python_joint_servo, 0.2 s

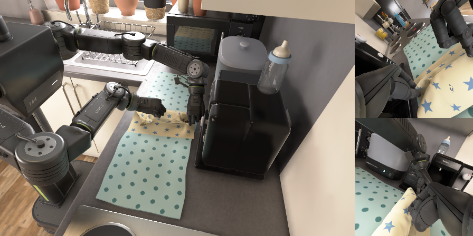R joints 82 21 -96 111 19 -68 107, 535 80 62, 31 38 -87, 94 5 35, 0, tips 18 36 68, 15 37 103, 5 37 63, -9 33 56, -19 32 50. L joints 86 14 -88 38 120 -69 -66, 656 70 39, 0 0 -100, -13 99 0, 0, tips 12 -33 106, 14 -43 105, 5 -38 52, -9 -36 47, -18 -35 43. Torso joints 705. Camera 709 -511 615, -13 71 -69, 98 21 3
right.servo_j([1.434, 0.369, -1.670, 1.937, 0.334, -1.194, 1.866])
right.gripper.move(0.000)
right.move_thumb(0.018, 0.036, 0.068)
right.move_index(0.015, 0.037, 0.103)
right.move_middle(0.005, 0.037, 0.063)
right.move_ring(-0.009, 0.033, 0.056)
right.move_little(-0.019, 0.032, 0.050)
left.servo_j([1.497, 0.250, -1.539, 0.665, 2.095, -1.210, -1.153])
left.gripper.move(0.000)
left.move_thumb(0.012, -0.033, 0.106)
left.move_index(0.014, -0.043, 0.105)
left.move_middle(0.005, -0.038, 0.052)
left.move_ring(-0.009, -0.036, 0.047)
left.move_little(-0.018, -0.035, 0.043)
torso.move(0.705)

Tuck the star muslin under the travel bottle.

right.servo_j([1.431, 0.339, -1.666, 1.917, 0.335, -1.204, 1.866])
right.move_thumb(0.018, 0.037, 0.067)
right.move_index(0.015, 0.038, 0.104)
right.move_middle(0.005, 0.036, 0.063)
right.move_little(-0.018, 0.032, 0.050)
left.servo_j([1.497, 0.250, -1.539, 0.664, 2.095, -1.210, -1.154])
left.move_thumb(0.015, -0.056, 0.096)
left.move_index(0.018, -0.025, 0.097)
left.move_ring(-0.009, -0.035, 0.047)
left.move_little(-0.018, -0.034, 0.044)
